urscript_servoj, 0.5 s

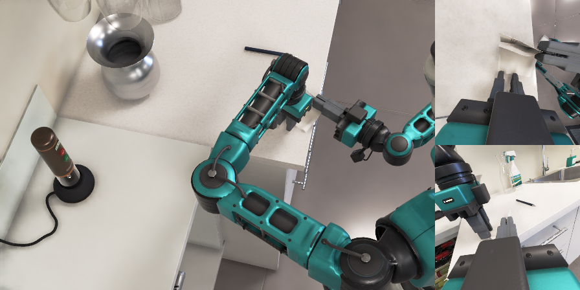R joints 58 28 -103 120 141 78 -77, 454 6 956, 94 34 -3, 34 -94 -9, 2. L joints 83 27 -87 93 84 -90 -5, 467 88 926, 0 0 -100, -94 -34 0, 18. Torso joints 201. Camera -94 521 2168, 42 -19 -89, -51 -86 -6
servoj([1.0148, 0.4968, -1.7996, 2.0903, 2.4643, 1.3530, -1.3353]) # right
rq_move(250) # right
servoj([1.4474, 0.4787, -1.5177, 1.6244, 1.4618, -1.5685, -0.0810]) # left
rq_move(208) # left
set_torso([0.201])

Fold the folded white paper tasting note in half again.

servoj([1.0222, 0.4922, -1.8060, 2.0901, 2.4712, 1.3597, -1.3640]) # right
rq_move(255) # right
servoj([1.4402, 0.4802, -1.5208, 1.6214, 1.4552, -1.5616, -0.0847]) # left
